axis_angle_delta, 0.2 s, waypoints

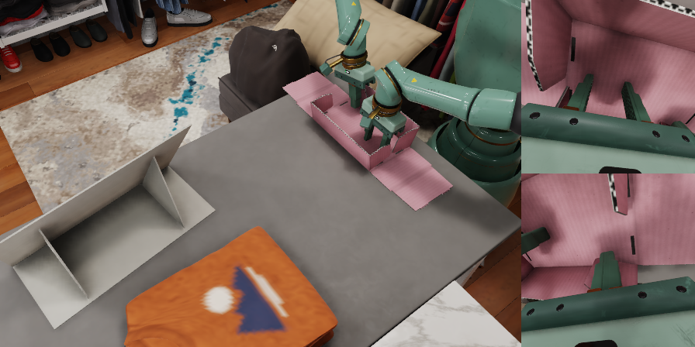R 442 -198 27, 0 26 -97, 0 -97 -26, 0. L 492 -63 15, 1 0 -100, -1 -100 0, 45. Base. Camera 1216 447 925, -36 -51 -78, -82 57 0

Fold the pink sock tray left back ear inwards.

right position: 0.6 -0.6 -0.1; rotation: -0.08 0.94 0.33 0.1
left position: 0.0 0.0 -0.5; rotation: 0.99 0.08 0.12 0.1; gripper: 4.5
base: 0.0 0.0 0.0
